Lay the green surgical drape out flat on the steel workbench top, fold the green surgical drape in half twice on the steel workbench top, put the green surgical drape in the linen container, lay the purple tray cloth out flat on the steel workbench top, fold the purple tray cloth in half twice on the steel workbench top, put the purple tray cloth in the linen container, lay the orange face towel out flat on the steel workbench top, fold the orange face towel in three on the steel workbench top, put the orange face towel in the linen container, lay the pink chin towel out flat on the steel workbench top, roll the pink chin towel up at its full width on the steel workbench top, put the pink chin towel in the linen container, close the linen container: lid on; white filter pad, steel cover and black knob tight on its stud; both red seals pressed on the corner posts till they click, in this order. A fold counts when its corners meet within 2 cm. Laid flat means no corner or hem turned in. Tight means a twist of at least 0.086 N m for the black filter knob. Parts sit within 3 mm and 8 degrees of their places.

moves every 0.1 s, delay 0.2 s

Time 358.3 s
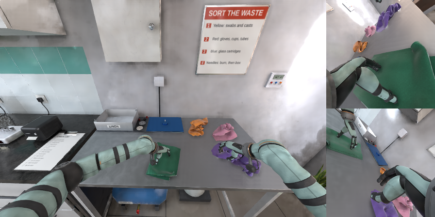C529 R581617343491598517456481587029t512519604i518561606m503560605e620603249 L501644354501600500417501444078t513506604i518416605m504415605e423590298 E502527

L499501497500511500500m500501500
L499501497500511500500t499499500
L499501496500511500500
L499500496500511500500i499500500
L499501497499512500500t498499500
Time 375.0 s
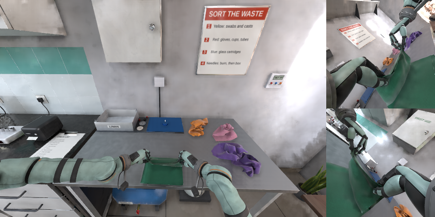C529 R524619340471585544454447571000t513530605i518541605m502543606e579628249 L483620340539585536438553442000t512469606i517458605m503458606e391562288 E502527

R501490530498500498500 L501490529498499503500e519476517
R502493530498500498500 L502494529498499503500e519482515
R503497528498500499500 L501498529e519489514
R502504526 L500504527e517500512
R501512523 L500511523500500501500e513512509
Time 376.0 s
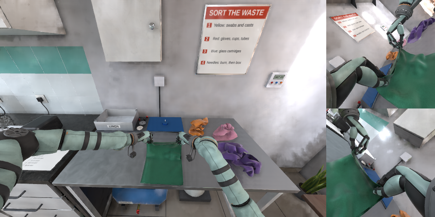C529 R524618366473588540453452574000t513530605i518541605m502543606e577619270 L483620366535588531436547440000t512469606i517458605m503458606e404555298 E502527

hold
hold
hold
R500497494 L499497494
R499494489 L498495488
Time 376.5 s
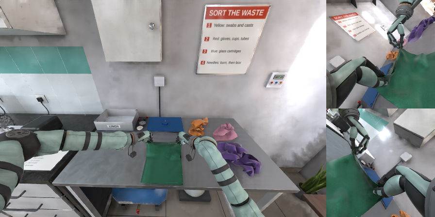C529 R524619367473587540453452574000t513530605i518541605m503543606e577619270 L483620366535588532436547440000t512469606i517458605m503458606e404556299 E502527

R497494482 L498493481
R496495476 L498494476
R498500474502500501500 L499499474502500498500
R500506474505500502500 L500506474504500496500
R500511475506500503500 L499511475504500495500
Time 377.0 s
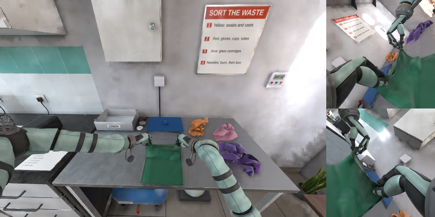C529 R523617359473587541453451573000t513530605i518541605m503543606e577622266 L483618358535588533436548440000t512469606i517458605m503458606e402551297 E502527

R499514476506500504500 L499514476504501495500
R499515477506500505500 L499515478505501494500
R500516479507500505500 L500516479506500493500
R500518480508499505500 L500517479507500493500
R500519481508499505500 L500518480507500493500
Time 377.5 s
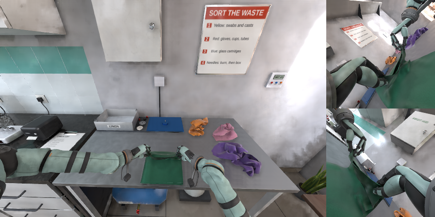C529 R523624346467580551457440567000t513530605i518541605m502543606e578628249 L482625346543581540441559445000t512469606i517458605m503458606e394563291 E502527

R500519481508500505500 L499519481507500493500e495538479
R501520481508500506500 L499519481507500493500
R500519481509500506500 L499519480507500492500
R501518482509500506500 L499517481507500492500
R501514486507500505500 L500513485506500493500
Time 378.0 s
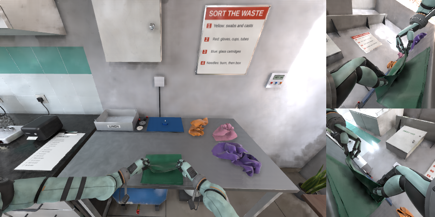C529 R523636336459566563465425555000t513530605i518541605m502543606e585630231 L482637335554567551451574454000t512469606i517458605m503458606e390586278 E502527

R501509490505500504500 L500508490504500495500
R501503495 L501504494
R501500498 L501500498501500500500
L500499499501500500500
hold
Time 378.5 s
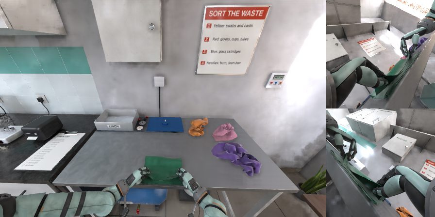C529 R523640331456558568469419549000t513530605i518541605m502543606e589628229 L482641331559559555457580459000t512469606i517458605m503458606e391592275 E502527

hold
R500499498501500501500 L500499498
R500499496502500501500 L500499496501500499500
R500500494502500501500 L500499493502500498500
R500500493502499501500 L500500491502500498500
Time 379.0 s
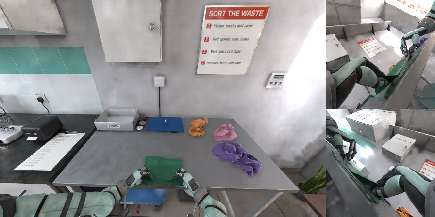C529 R523640331456557569470418549000t513530605i518541605m502543606e590628229 L482642330559559555457581460000t512469606i517458605m503458606e391592274 E502527

R500501494502499501500 L500500493502500498500
R500500496502500501500 L500500495
hold
R500499498 L501499498
hold
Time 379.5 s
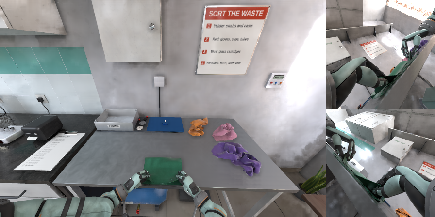C529 R523641329454554571471416546000t513530605i518541605m502543606e591628228 L482642327561555557460583462000t512469606i517458605m503458606e391594272 E502527

hold
R500497500 L501498500m501508496
R500496501t501518493i498491496m501494496 L502497501t502480493i500511496m501506497
R500496501t500506497i500504500m501502498 L503496501t501493497i501500499m500497499
R500495500t500504499i500506501m501502499 L503495501t500495499i500498500m500498499
R501496499t500498499i501510500m501508499 L501496499t500501499i499491501m500493499
R503497497t500499500i501506499m500505500 L498497497t500496499i500492501m500498500
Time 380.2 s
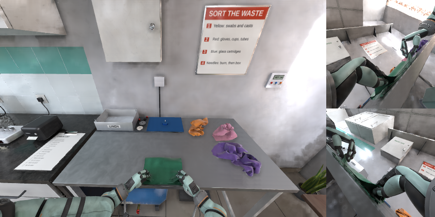C529 R522640329454554571471416546000t512530605i517542605m503543606e591628228 L482642328561555557460583462000t513470606i519459605m504457606e391594273 E502527

R506497494t500493500i500509499m500509500 L494498495t501502498i500488498m500493499
R508498491t500497500i500503500m500503500 L492498493t500499499i500495499m500500499
R509498491t500493500i500506500m500506500 L491497492t500505499i500492499m500495500
R510498491t500497500i500502500m500502500 L489497492t500503500i500498500m500499500
R511496490498500499500t500495500i500504500m500504500 L488496492499500501500t500508500i500494500m500493500
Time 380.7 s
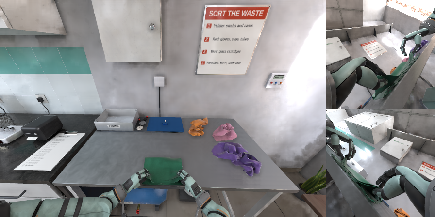C529 R525639327454554571471416546014t512527604i518553605m503553605e593627226 L480641326561555557460583462007t513470604i518450605m503450605e390593271 E502527

R513495489496500498500 L488495492497500503500t500504500i500499499m500497500
R514494488496500497500t500497500i500503500m500503500 L486494491497500504500t500507500i500495500m500494500
R515493487496500497500t500498500 L485493490497500504500t500503500i500498500m500497500
R512494489497500498500 L487494491497500503500t500504500i500496500m500496500
R509496492498500499500 L491495494i500498500
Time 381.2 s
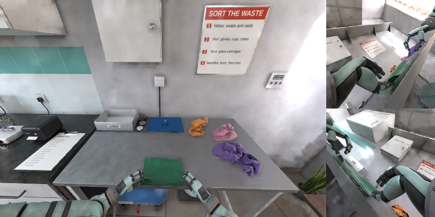C529 R531638322456559568468419550023t512522604i518557605m503557605e598624220 L473639322558560555457580459018t513476604i518445605m503445605e384588268 E502527

R505497496 L496497497
hold
hold
hold
R496496505499500499500 L504495504499500501500
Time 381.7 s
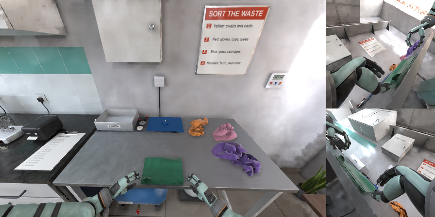C529 R535636318457562566467422552025t512521604i518558605m503558605e601622216 L469638320557563553455578457026t512480604i518442605m503441605e381584266 E502527

R491492511498500499500 L509492509498500503500
R486490519496500498500 L514490516497500504500
R483489525495500496500 L518488522496500505500e510492522
R482489526494500496500e466515523 L520489523495501505500
R483491525494500496500 L519492522495500505500
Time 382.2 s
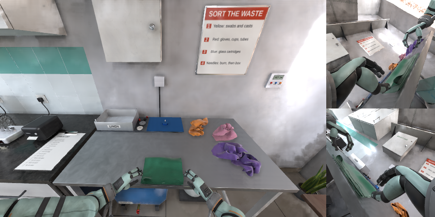C529 R531634324458565563465424555025t512521604i518558605m503558605e595625221 L473635324555566552452575455026t512480604i518442605m503441605e382583269 E502527

R484493522494500496500 L517494520495500506500
R485495520494501496500 L517495518495500506500
R486498519494501496500 L516497517495500505500
R487501518494500496500e488499526 L515501517495500505500
R489505516495500497500e497496526 L514505516496500505500
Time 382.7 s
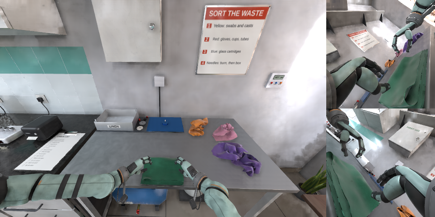C529 R521632338465576555459435564025t512521604i518558605m503558605e577631237 L484632337547577543444564448026t512480604i518442605m503441605e392577285 E502527

R492508513495500497500e501496522 L512508513496499505500
R496509507497500497500e504497514 L507509506497499504500
R499509501499500499500e506498506 L501509501499500502500
R500507498e504498502 L500507499
R500504498500500500500 L500504499
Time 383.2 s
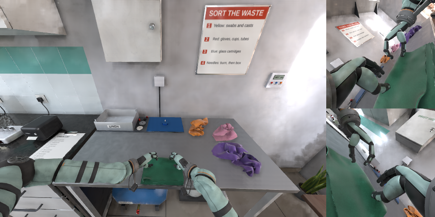C529 R516636345469582548456443569025t512521604i518558605m503558605e577629245 L489637343541583538439556443026t512480604i518442605m503441605e399575291 E502527

R500502499 L500502499
L500500499
hold
hold
hold
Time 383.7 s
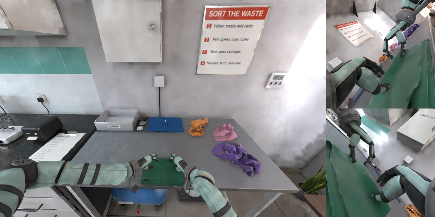C529 R516639345469582548456443569025t512521604i518558605m503558605e578629246 L489640344541583538439556443026t512480604i518442605m503441605e399577291 E502527

L500499499
R500499499
R500500499
L501499499
R501500499 L501500499
L500500499
hold
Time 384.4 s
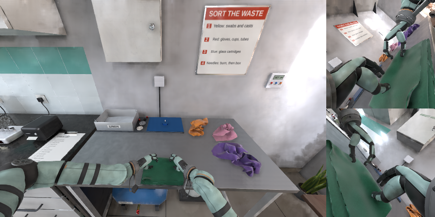C529 R516639345469582548456443569025t512521604i518558605m503558605e578629246 L489640344541583538439556443026t512480604i518442605m503441605e400577291 E502527

R500499498 L500499498
R500500497 L500500497
R500500495 L500500495
R500499492 L501499492
R500499490 L501499490
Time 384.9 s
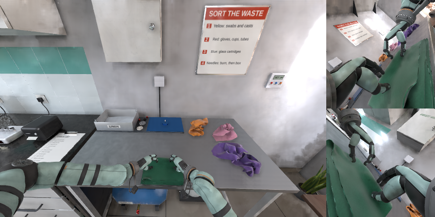C529 R516640344469582548456443569025t512521604i518558605m503558605e578629245 L488641343541583538439556443026t512480604i518442605m503441605e399578291 E502527

R500500489 L500499489
R500500489 L500499489
R500500489 L500500489
R500500489 L500500489
R500500489 L500499489
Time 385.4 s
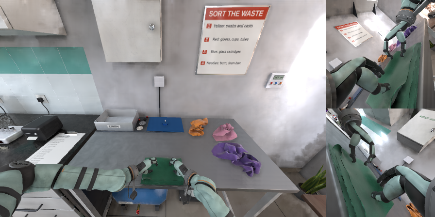C529 R516640339469582548456443569025t512521604i518558605m503558605e578630240 L488641338541583538439556443026t512480604i518442605m503441605e398578290 E502527

R500500490 L500499489
R500499492 L500500491
R501500494t501499500 L501500494
R501500496 L501499497
hold
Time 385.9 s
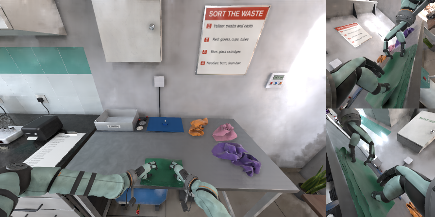C529 R516641334469582548456443569025t512521604i518558605m503558605e578631235 L488642333541583538439556443026t512480604i518442605m503441605e397579289 E502527

hold
R500494499t500497500i500501500m500501500 L499494499i500499500
R501489499501500501500t500495500i500502500m500502500 L499489498501500499500t500502501i500498500m500498500
R502485497502500502500t500497500 L498485495503500497500
R502483493503500502500t500497500i500503500m500503500 L497483492503500496500t500503500i500497500m500497500
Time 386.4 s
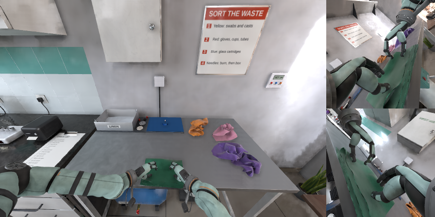C529 R516639334469582548456443569027t513519604i518559605m503559605e578631235 L488640333541583538440556443027t512480604i518441605m503441605e396577288 E502527

R504487487504500503500m500503500 L495488486504500496500t500503500i500497500
R506494480505500503500t500497500i500503500m500504500 L494494479505500495500
R508497471506500504500t500496500i500504500m500504500 L493497471505500495500t500504500i500496500m500496500
R510499465506500504500t500497500i500503500 L491499465504500495500t500502500i500498500m500497500
R509499465506500504500t500495500i500505500m500504500 L491500467505500495500t501505500i500495500m500495500
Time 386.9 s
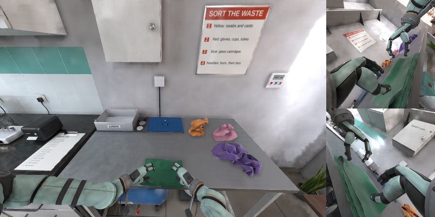C529 R518634327465577554459436565035t512516604i518563605m503563605e580631229 L485635325547577544444564447033t512484605i518437605m503438605e391579283 E502527

R508501471506500504500t500497500i500502500m500502500 L492502472505500494500t501502500i500498500m500498500
R506511480506500504500t500493500i500507500m500507500 L491510479505500494500t500507500i500493500m500494500
R505520487506499504500t500498500i500502500m500502500 L491519486505500495500t500502500i500498500m500498500
R504524491506499503500t500493500i500507500m500507500 L494523492504500495500t500507500i500494500m500493500
R503523495505500503500t500498500i500501500m500501500 L497523496503500496500t500502500i500499500m500498500
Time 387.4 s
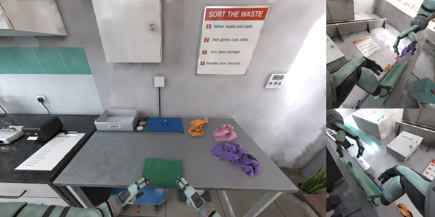C529 R523637313460568562464426557047t512510604i518569605m503569605e587627212 L480638311554567551451574454045t513489605i518431605m503432605e384586271 E502527

R501517502t500493500i500507500m500507500 L501517501502500498500t500507500i500493500m500493500
R498511507t500498500i500501500m500501500 L504511506t500503500i500498500m500498500
R497506508t500494500i500506500m500506500 L505506508t500507500i500493500m500494500
R498502507 L505502507i500496500
R499500504
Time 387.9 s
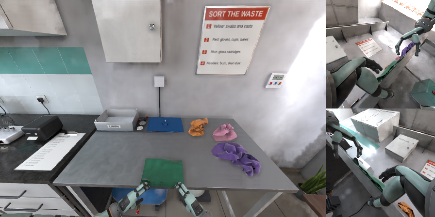C529 R523647313457562565466422553058t512504604i518575605m503575605e590626212 L480648312557562553455578457057t513495605i518426605m503425605e387594267 E502527

L501498500
hold
hold
R500491499499500499500t501503500i500497500m500497500 L501492499499501501500t500499500i500502500m500502500
R500483499497500498500t501505500m500499500 L501484499498500503500m500501500
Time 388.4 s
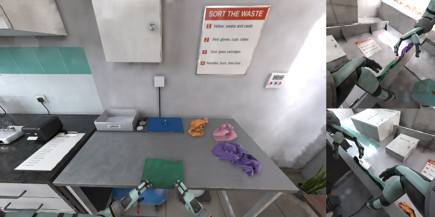C529 R522647315457563565466422553066t512500604i518579605m503578605e589627214 L481648313557563553455578457066t512500605i518422605m503422605e389595268 E502527

R500477499495500497500t500503500m500498500 L502477500496500504500t500493500i500505500m500503500
R499474501494500497500t500506500i500494500m500494500 L503474501495500505500t500497500m500505500
R499478508494500497500t500506500m500489500 L504478507496500505500t500492500i500509500m500510500
R497485516495500497500t500508500i500492500m500488500 L506484516496500504500t500490500m500512500
R495489528496500497500t500505500m500495500 L507489528496500504500t500490500i500507500m500507500
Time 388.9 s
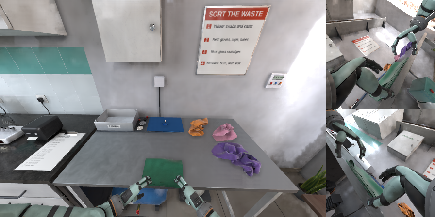C529 R522638315461570560463428559056t513505604i518573605m503574605e587627213 L482639314552570549450572452057t513496605i518427605m503426605e386589270 E502527

R494491537496500497500t500505500i500495500m500495500 L508491537497500504500t500490500i500505500m500505500
R494493536496500497500t500504500i500495500m500495500 L508494536497500504500t500497500i500505500m500505500
R494496530496500497500t500504500i500495500 L506497531497500504500t500497500i500505500
R494500524496500497500t500504500i500495500m500496500 L506499527497500504500i500503500m500502500
R495503520496501497500t500504500i500495500m500497500e488501523 L507502523496500504500t500494499i500503500m500501500
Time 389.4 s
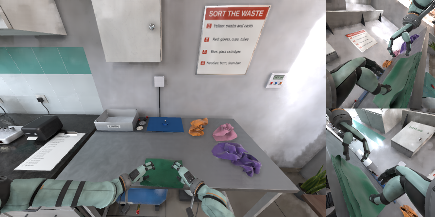C529 R518634333465577553458437565037t513514604i518564605m503562605e582630233 L486635332547577543444564447034t513484605i518437605m503438605e391580282 E502527

R496506516495501497500t500504500e489500518 L506506518496500504500t500498500i500502500m500502500
R497508511496500497500t500504500e493499514 L504508513497500504500t500496499i500503500
R499509505498500498500t500504500i500497500m500498500 L503508507t501491498i500507498m500504499
R500509500499500499500t500501500i500499500m500499500 L501508501t500498500i500502500m500501500
R500506498t500503500i500497500m500499500 L500506498500499501500t500501500i500499500
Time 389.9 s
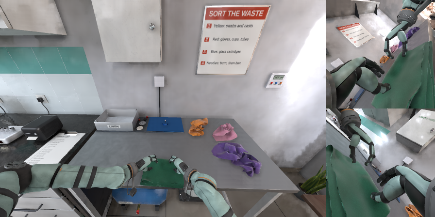C529 R516638341469582547456443569028t513519604i518559605m503559605e578630242 L488638341542582538440557444027t513480604i518441605m503440605e397578289 E502527

R501503498t499500500i500501500m500501500 L500504498i500497501
R501501499
Rt500499500
L501499500
hold
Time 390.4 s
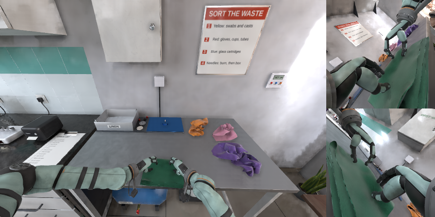C529 R516641341469583547455444570025t513521604i518559605m503559605e578630242 L488641341541583539440556443025t513479604i518441605m503441605e398580290 E502527

hold
Lt500501501
R500499499t500498500 L500499499
hold
R500500499 L500500499
Rt500498501
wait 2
Lt499503500
L501499499
R501500498t500496500 L501500497
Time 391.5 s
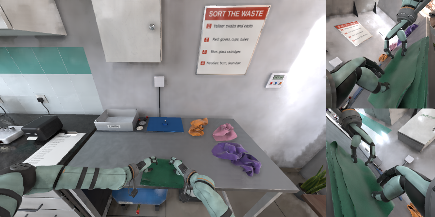C529 R516641341470583547455444570025t512521605i518559605m503559605e577630242 L488642341541583538440556443025t513479605i518441605m503441605e398580290 E502527

R500500495 L500500494
R500499492 L500499491t500504500
R500499490 L500499489
R500500489 L500499488t501505501
R500500489t501496501 L500499487
R500500490 L500499488
